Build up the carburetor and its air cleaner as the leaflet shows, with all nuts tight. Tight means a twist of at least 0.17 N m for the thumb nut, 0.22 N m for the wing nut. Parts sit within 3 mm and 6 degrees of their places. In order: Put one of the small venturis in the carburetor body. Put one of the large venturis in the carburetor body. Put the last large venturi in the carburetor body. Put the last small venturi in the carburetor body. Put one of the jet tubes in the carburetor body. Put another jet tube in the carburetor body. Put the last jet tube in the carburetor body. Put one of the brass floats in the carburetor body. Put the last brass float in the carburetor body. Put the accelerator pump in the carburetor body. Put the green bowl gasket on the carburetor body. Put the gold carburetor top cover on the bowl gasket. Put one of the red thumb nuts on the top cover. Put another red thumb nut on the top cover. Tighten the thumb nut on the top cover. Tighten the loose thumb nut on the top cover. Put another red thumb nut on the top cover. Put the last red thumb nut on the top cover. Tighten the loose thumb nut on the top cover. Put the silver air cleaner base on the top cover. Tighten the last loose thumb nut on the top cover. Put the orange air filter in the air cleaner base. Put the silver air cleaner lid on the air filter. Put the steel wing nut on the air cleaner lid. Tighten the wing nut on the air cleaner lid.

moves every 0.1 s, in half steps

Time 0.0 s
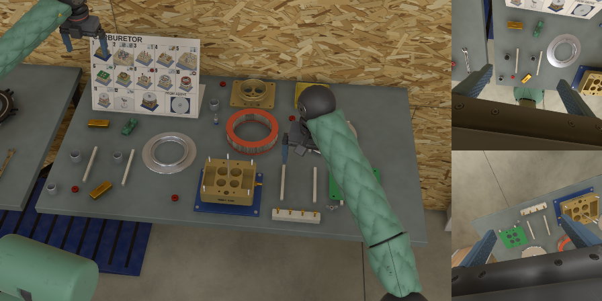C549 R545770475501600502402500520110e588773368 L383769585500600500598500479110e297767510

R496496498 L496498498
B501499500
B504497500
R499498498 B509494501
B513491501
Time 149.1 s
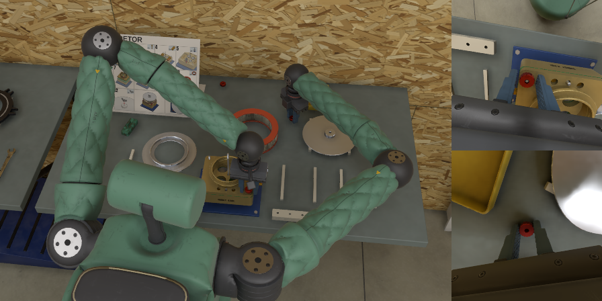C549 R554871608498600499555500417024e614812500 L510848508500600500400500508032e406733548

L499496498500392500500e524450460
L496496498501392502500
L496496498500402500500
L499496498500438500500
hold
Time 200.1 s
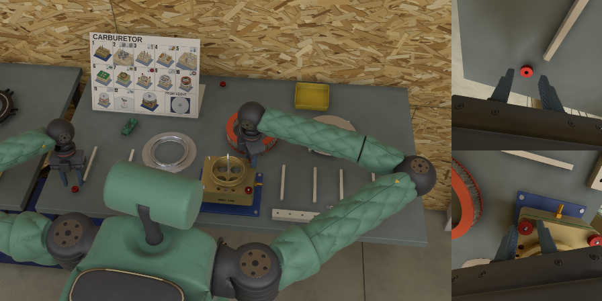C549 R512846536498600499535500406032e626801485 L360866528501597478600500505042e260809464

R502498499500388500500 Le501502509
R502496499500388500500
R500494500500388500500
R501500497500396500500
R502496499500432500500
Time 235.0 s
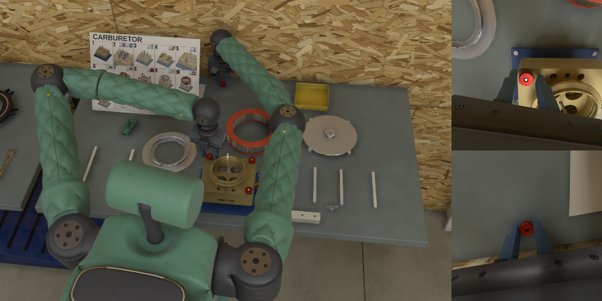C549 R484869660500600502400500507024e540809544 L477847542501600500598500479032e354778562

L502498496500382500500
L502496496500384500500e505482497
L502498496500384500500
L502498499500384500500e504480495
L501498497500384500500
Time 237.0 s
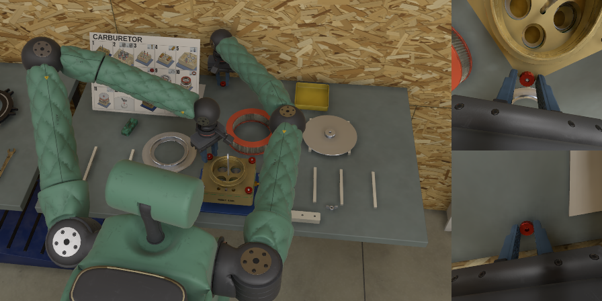C549 R484869660500600502400500507024e540809544 L477847543500600499426500433032e361744550

L501498497500436500500
L501498497500476500500
hold
hold
L502496499500500500468
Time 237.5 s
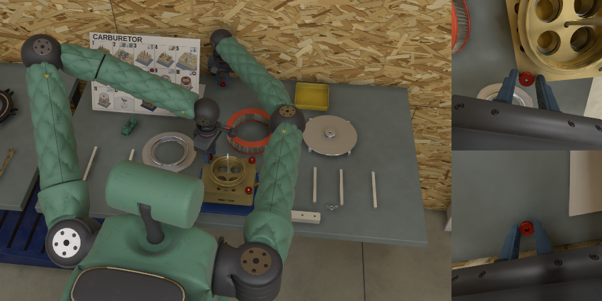C549 R484869660500600502400500507024e540809544 L477847543501600499457500410032e362741549

hold
hold
L502498496
hold
hold
L503498498501512502500
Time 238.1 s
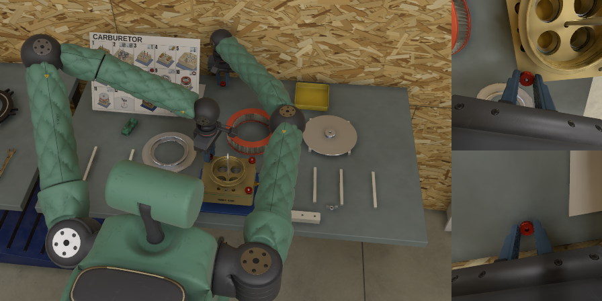C549 R484869660500600502400500507024e540809544 L477847543501600499457500410023e362741549

L503498498501552502500e498528516
L503498498500592500500
L503498498499612498500e488554525
L503498498500618500500
L503498498500618500500
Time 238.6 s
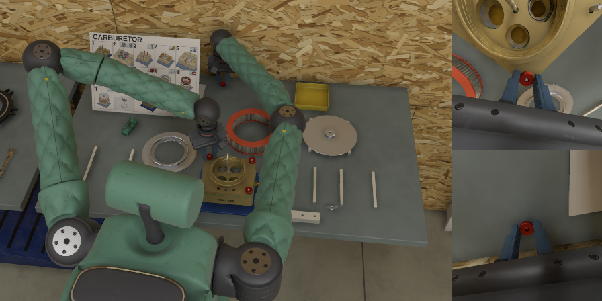C549 R484869660500600502400500507024e540809544 L477847543499600500404499474023e360749553

L504498499500618500500e487554523
L504498499500616500500
L504498499502618499500e491548518
L504498499501616497500
L503498498499616498500e491544516
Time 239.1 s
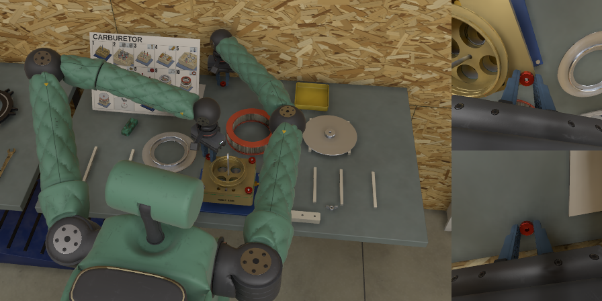C549 R484869660500600502400500507024e540809544 L478847543499600500429499571023e357759556

L503496498499616498500
L505496497499616498500
L503496498499618498500e495544513
L503496498499618498500
L505496497501618497500e495540511
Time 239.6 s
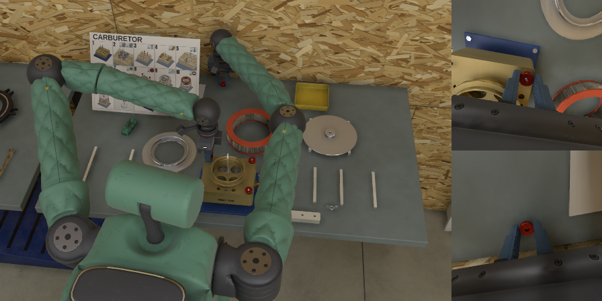C549 R484869660500600502400500507024e540809544 L478847542499600501525500597023e356767559

L505496497499616498500
L505496497500618500500
L503496498500618500500e495538511
L503496498499616498500
L503496498500614500500e498534508
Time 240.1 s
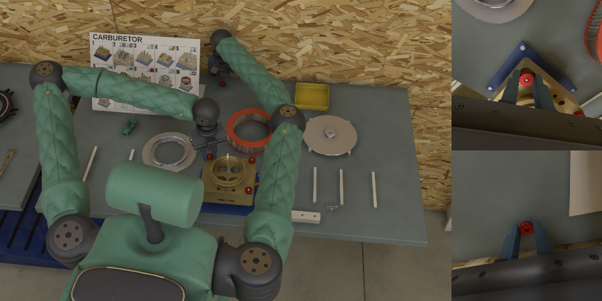C549 R484869660500600502400500507024e541809544 L477847542500600500596500527023e354775561

L503496498500616500500
L503496498500618500500e498534508
L503496498500618500500
L503496498500616500500e497530507
L502496496500618500500
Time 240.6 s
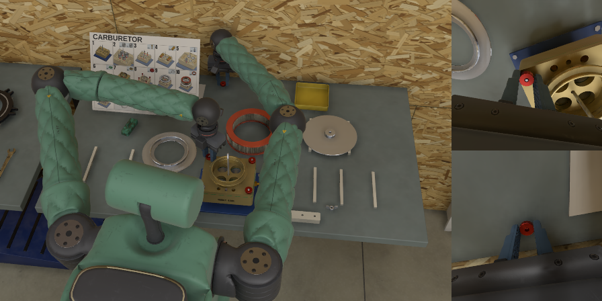C549 R484869660500600502400500507024e540809544 L476847542501600500578500438023e354781563

L502496496500618500500e499530506
L502496496500616500500
L503496498500606500514e499528506
L503496498500564500509
hold
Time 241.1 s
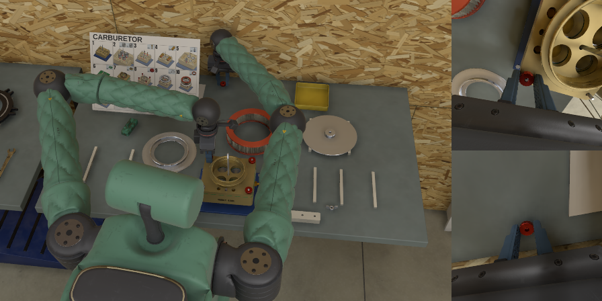C549 R484869660500600502400500507024e541809544 L476847543500600500499500400025e354786563

hold
L501498497500490500500
L501498497500448500500
L501498497500408500500e499492498
L502496496500388500500
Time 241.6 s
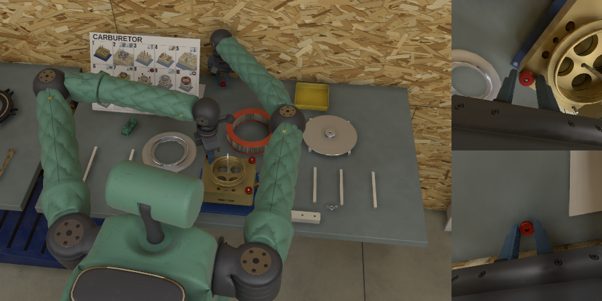C549 R484869660500600502400500507024e540809544 L476847543501600500531499405032e354784563

L502496496500384500500e501486497
L503498498500384500500
L502498499500382500500e501486497
L502496499500384500500
L502496499500386500500e501484497
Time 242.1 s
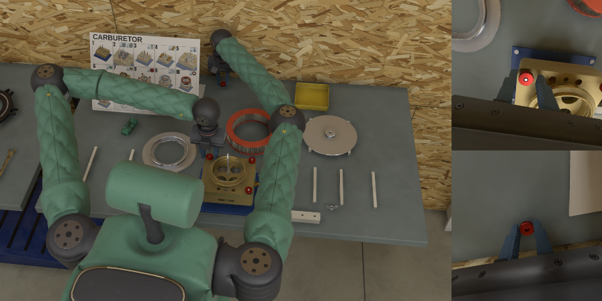C549 R484869660500600502400500507024e540809544 L477847542501600500599500489032e354778562

L502498499500386500500
L501498497500384500500e502484496
L502498496500384500500
L502496496500384500500e505482497
L503496498500382500500
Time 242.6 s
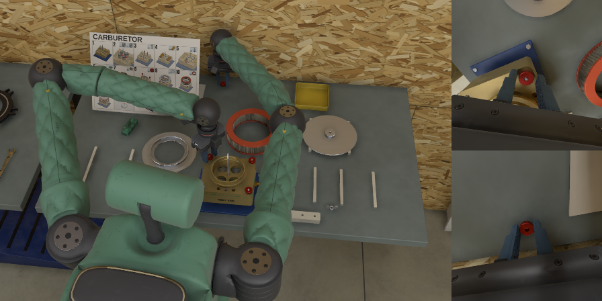C549 R484869660500600502400500507024e540809544 L478847542500600500559500581032e355772560

L502496499500384500500e504480495
L501498497500384500500
L501496497500386500500e503476493
L501496497500386500500
L501496497500384500500
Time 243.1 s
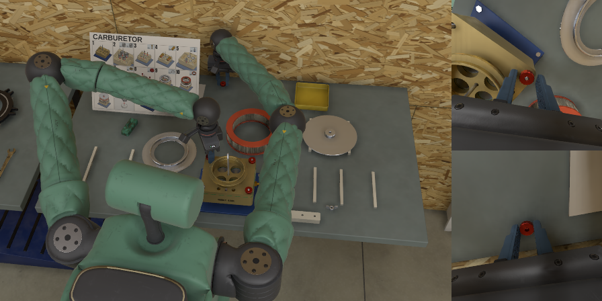C549 R484869660500600502400500507024e540809544 L478847543500600500460500592032e356764558

L501498497500382500500e508480494
L502498496500382500500
L502496496500384500500e513472491
L502496496500384500500
L502496496501384502500
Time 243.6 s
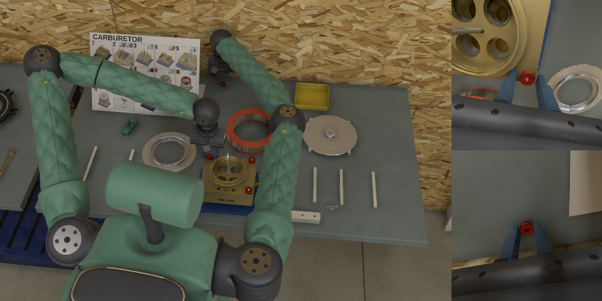C549 R484869660500600502400500507024e540809544 L478847543500600500401500510032e358755555

L502496496498384501500e513472491
L502496499500384500500
L502496499500386500500
L501498497500384500500e517468489
L501498497500394500500
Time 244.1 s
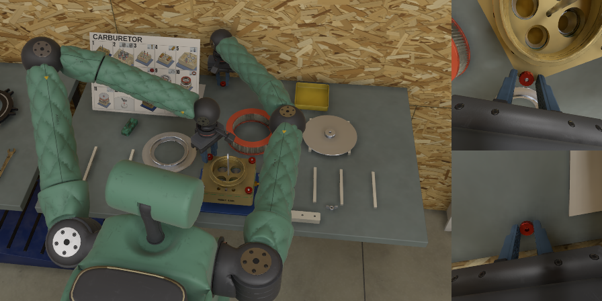C549 R484869660500600502400500507024e540809544 L477847543500600499433500426032e361745551

L501496497500434500500
hold
L502496499500496500500
hold
hold
L502498496
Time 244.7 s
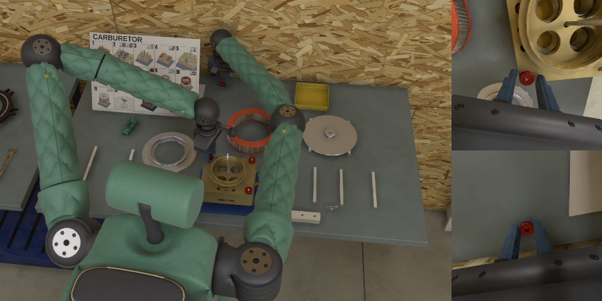C549 R484869660500600502400500507024e540809544 L477847543501600500457500410032e362741549

hold
L502498496
hold
hold
L502498496500500500468
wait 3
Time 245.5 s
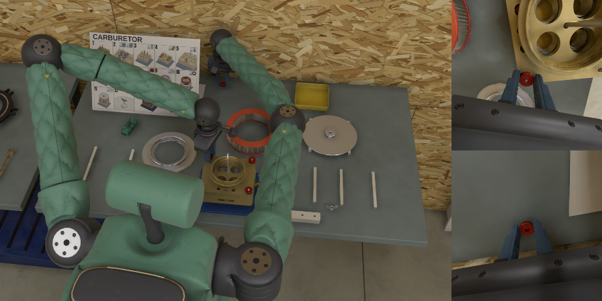C549 R484869660500600502400500507024e540809544 L477847543501600499457500410024e362741549

hold
L501498497500530500500
L501498494501574502500
L502498496501606502500e492550524
L502498496500618500500
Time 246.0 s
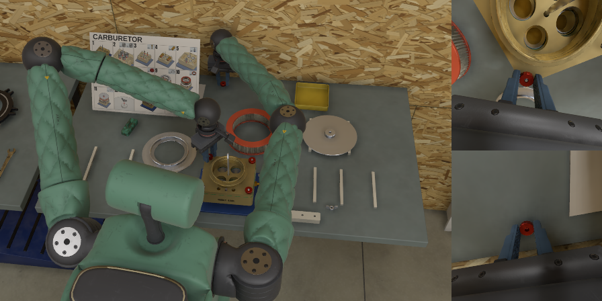C549 R484869660500600502400500507024e540809544 L477847543500600500423500436024e360746551

L503498498500618500500e490554524
L503498498500618500500
L504498499500616500500e493550522
L504498499500616500500
L504498499500618500500e493548519
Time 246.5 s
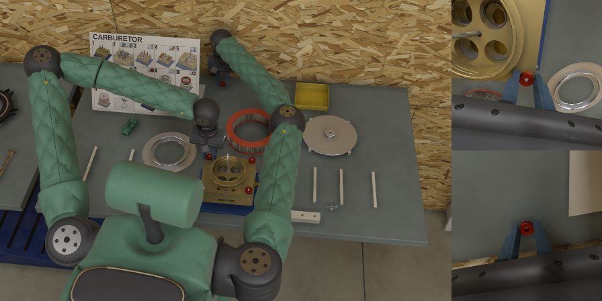C549 R484869660500600502400500507024e540809544 L477847543499600500406499535024e358757556

L507498500502618499500
L507498500502616499500e496544515
L507498500501616497500
L508498497499616498500e495542513
L508498497499618498500e495542513
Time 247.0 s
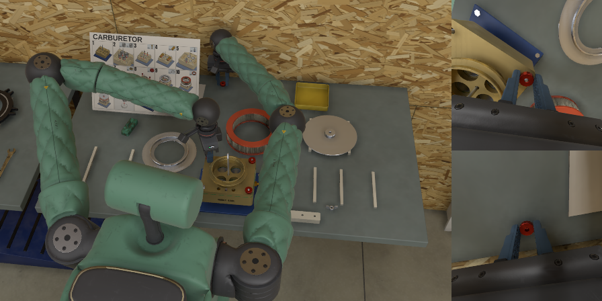C549 R484869660500600502400500507024e541809544 L477847542499600500473499596024e356765558

L508498497501618497500e493540512
L509498496501620497500
L509498496499618498500
L511498495499618498500e499544513
L510498493499618498500e498542511
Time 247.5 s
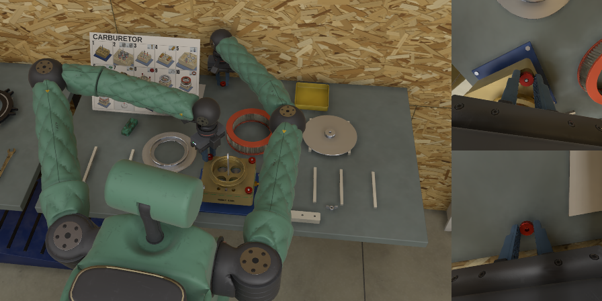C549 R484869660500600502400500507024e541809544 L477847542499600501577500563024e355773561

L510496493499616498500e497538509
L510496493499618498500e497538509
L507496493497618499500e497538509
L507496493497618499500e498538508
L506496491497616499500e496538508
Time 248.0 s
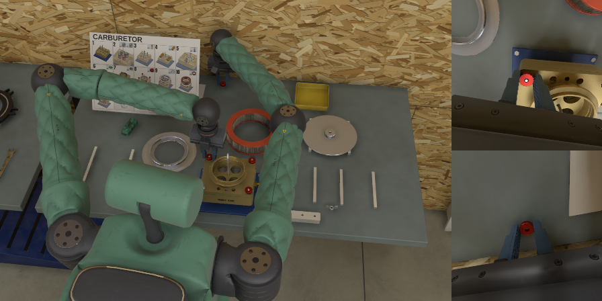C549 R484869660500600502400500507024e541808544 L477847542500600501594500466023e355779562

L504496492499620498500e494536506
L504496492499618498500e494534506
L504496492500618500500e497532507
L504496492500616500514e502532506
L503496493498586501508
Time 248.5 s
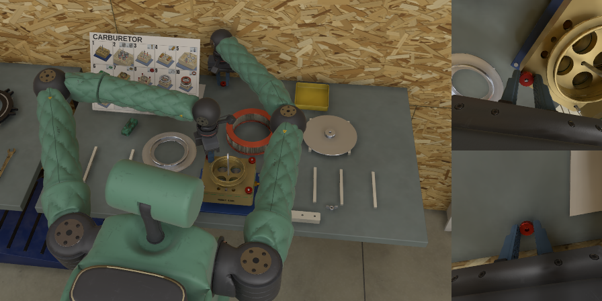C549 R484869660500600502400500507024e541808544 L477847543501600500516500401027e355785563

L503496493498542501500
hold
L502498499
L500498500500472500500
L502496499500430500500e497496499
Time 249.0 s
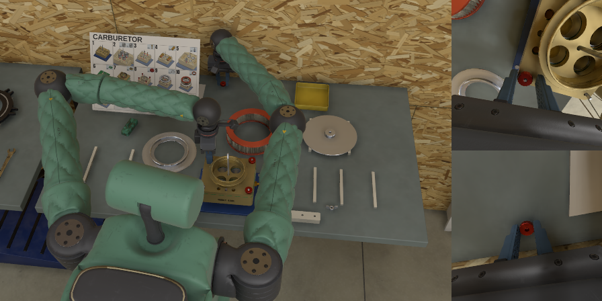C549 R484869660500600502400500507024e540809544 L477847542500600499499499400031e355786564

L501496497500400500500
L502498499500388500500e496490498
L502500499500392500500
L502498499500390500500e501486497
L502498499500388500500
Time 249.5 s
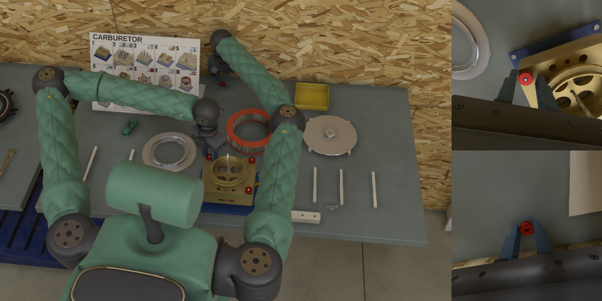C549 R484869660500600502400500507024e540809544 L477847542501600500584499446031e354781563

L501496497500392500500e498486497
L502496496500390500500
L502496496500392500500e505484497
L502498496500390500500
L501498497500390500500
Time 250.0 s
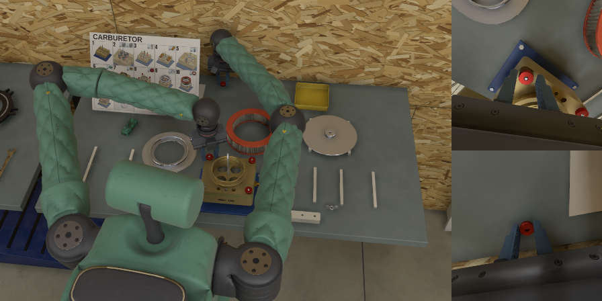C549 R484869660500600502400500507024e540809544 L478847541501600501592499540031e355775561

L502498496500390500500e505484497
L502498499500390500500
L503496498500392500500e505482497
L503496498500390500500
L503496498500418500500
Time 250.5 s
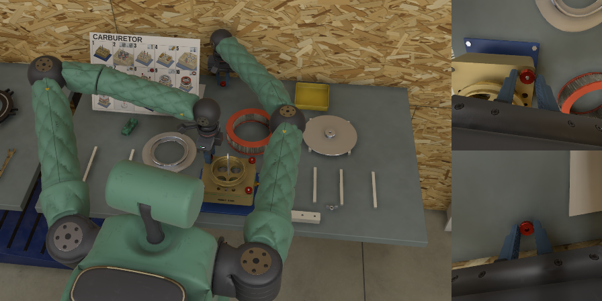C549 R484869660500600502400500507024e540809544 L478847542500600501517499599031e356768560

L501498497500460500500
L501498497
hold
L503498498500500500468
hold
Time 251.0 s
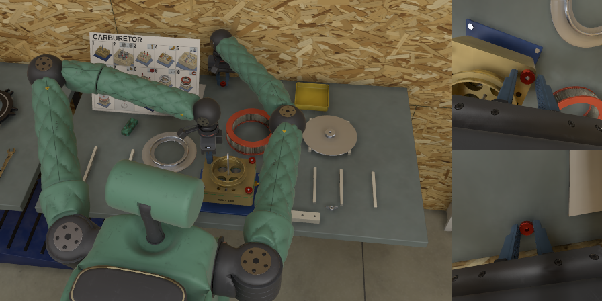C549 R484869660500600502400500507024e540809544 L479847542500600500499500600031e356767559

hold
hold
hold
L501496494500528500500e502512503
L501496494500572500500
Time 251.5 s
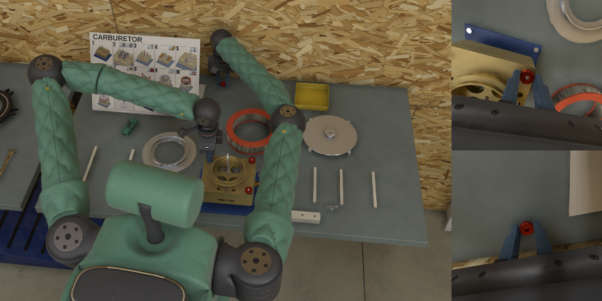C549 R484869660500600502400500507024e540809544 L479847542500600501506499600023e356768559

L499496496500600500500e498532508
L501496497500612500500
L501496497500612500500
L502496499500612500500e501534509
L502496499502610499500
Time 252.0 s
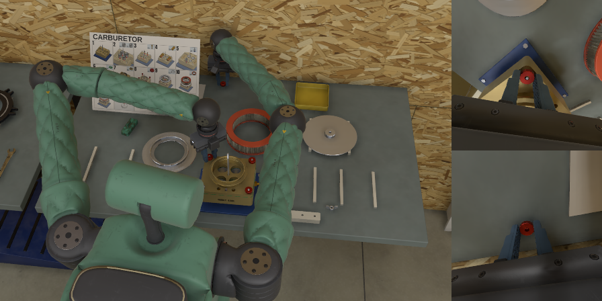C549 R484869660500600502400500507024e540809544 L477847541500600500590500544023e355774561

L503496501502612499500
L503496501502610499500e500534507
L503496501502610499500
L504496499502610499500e499528506
L504496499502610499500
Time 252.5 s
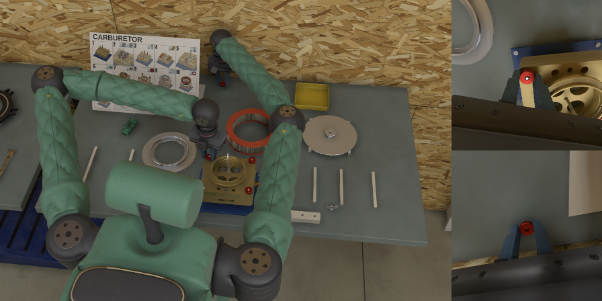C549 R484869660500600502400500507024e540809544 L476847541500600500591500458023e354780562

L506496498502592499500
R502496496 L502498496500466500500e500502500
hold
hold
hold
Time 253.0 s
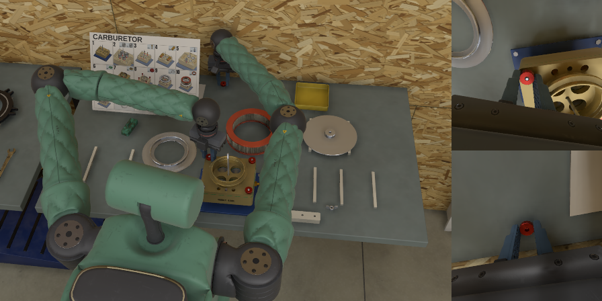C549 R485869660500600502400500507024e541809544 L476847542500600500589500454023e354780562

hold
L502498496500510500500
L502498496500522500500
L502498496500530500500
L502498496500530500500
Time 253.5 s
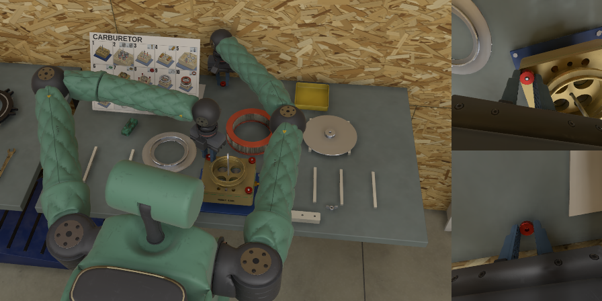C549 R484869660500600502400500507024e541809544 L476847542500600500583500444023e354781562

L502498496500532500500
L502498496500530500500
L502498496500520500500
hold
hold
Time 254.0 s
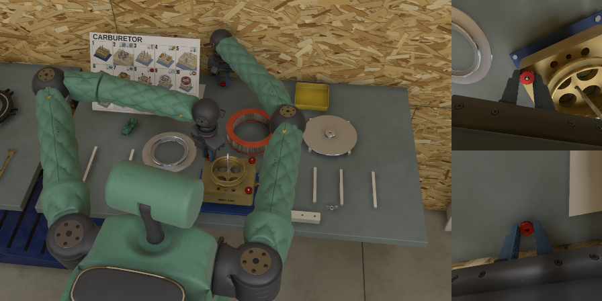C549 R484869660500600502400500507024e541809544 L476847542500600500572500430023e354782563

L501498497500500500500
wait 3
L501498497500500500514
L501498497500500500509
hold
hold
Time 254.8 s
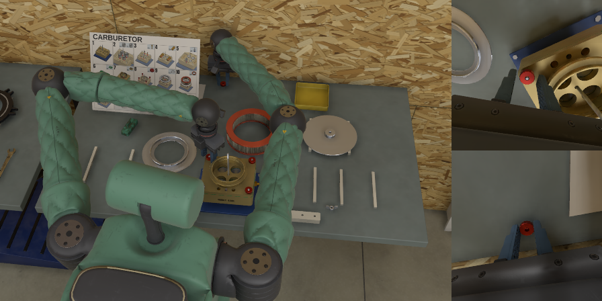C549 R484869660500600502400500507024e541809544 L476847542500600500572500430033e354783563

hold
hold
L503496498
L503484498500502500500
L503468498
L502460496500502500500
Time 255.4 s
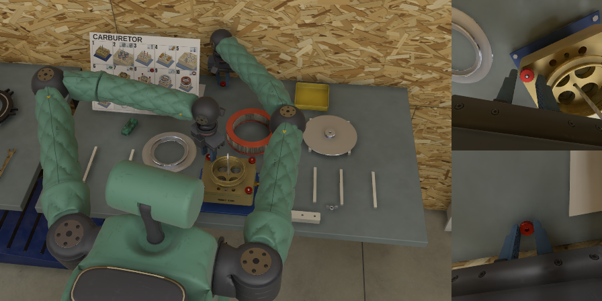C549 R484869660500600502400500507024e541809544 L476844542500600500571500430032e354781562

L501462497
L493472504
L482484517
L460498534500492500500e452514486
L440512550500480500486e432518478
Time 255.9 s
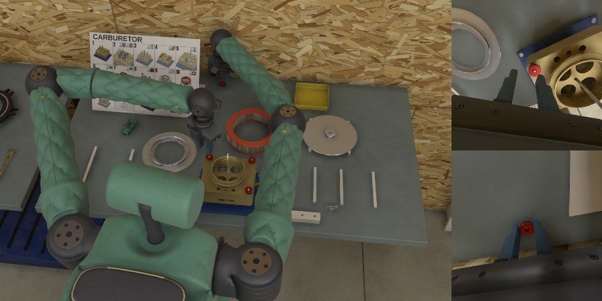C549 R484869660500600502400500507024e540809544 L472839546500600500572500431032e348780560

L428532558500468500500
L424554559500460500500
L438572551500468500500
L456580542500482500500
L474578530e479550497
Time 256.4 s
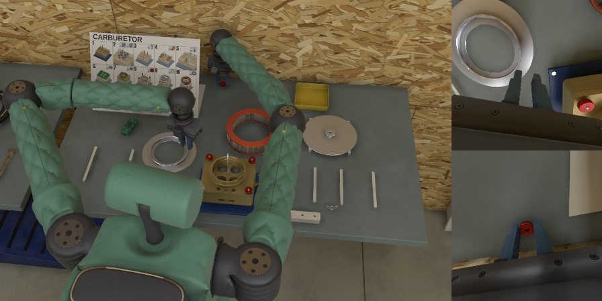C549 R484869660500600502400500507024e541809544 L455854560501600499588499452018e331790555

L485568517e490536499
L494548506
R501496494 L499532498
R501482494 L502514496
R501466490
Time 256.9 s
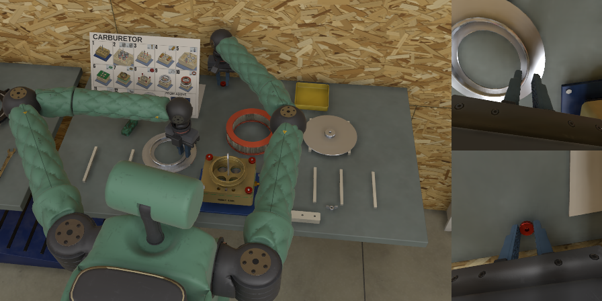C549 R484869660500600502400500507024e541809544 L453867562501600499588499452018e329796554

R500446468
R500434440500498500500e544476490
R504428413500478500500e572466478
R502434395498454501500
R502448385498440501500
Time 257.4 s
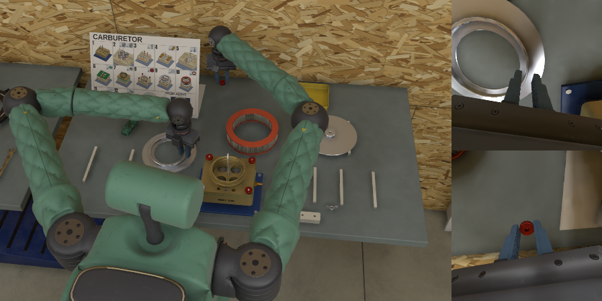C549 R484854643500600503400500491024e559800538 L453867562501600499588499452018e329796554

R503450380498436501500e576488470
R506454373497434499500e578486462
R509454373497436499500e569486463
R508458376497436499500e563496465
R508456376498434501500e562492463
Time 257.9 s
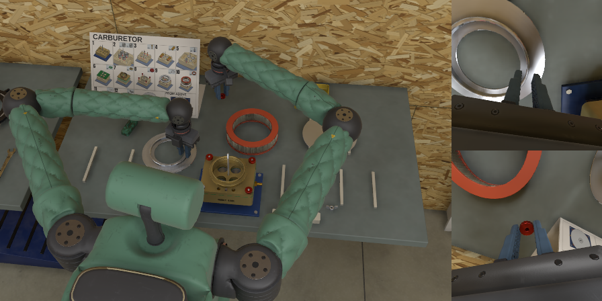C549 R485842611499600503421501439024e581795527 L453867562501600499588499452018e329796554

R507460375497434499500
R507462375497436499500
R500460375497436499500e544494468
R498458371498436501500e538490470
R496464372497436499500
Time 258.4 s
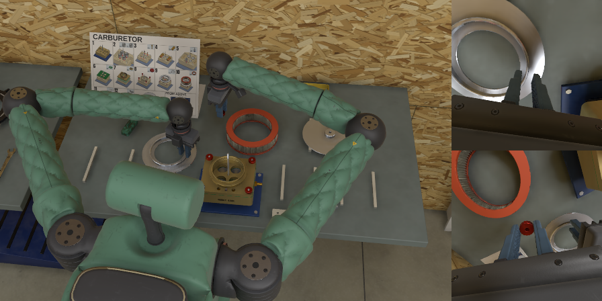C549 R486832578498600501467501406024e596791516 L453867562501600499588499452018e329795554

R496470372497434499500
R490480374497436499500
R483484374498436501500e517506486
R475490370498434501500e509502492
R473496374498436501500e503508498
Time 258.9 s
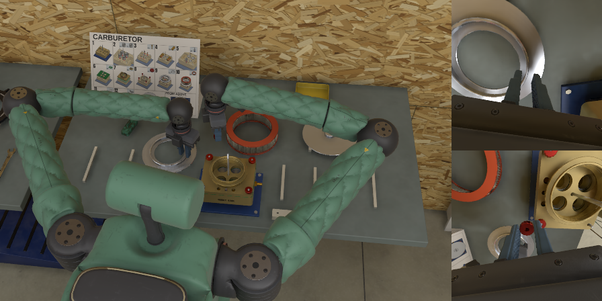C549 R484828545498600500524500403024e602790511 L453867562501600499588499452018e329795554

R470508373498434501500e496518505
R469516376497436499500e493520512
R467518387499440498500e480518521
R466520400500446500500e477518523
R472522422498456501500
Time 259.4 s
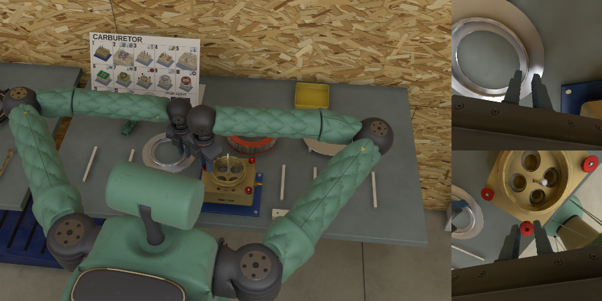C549 R476832516499600499570500429024e599792514 L453867562501600499588499452018e329795554

R481524440498466501500
R491522465498480501500
R497520485500490500500
R499514496
hold
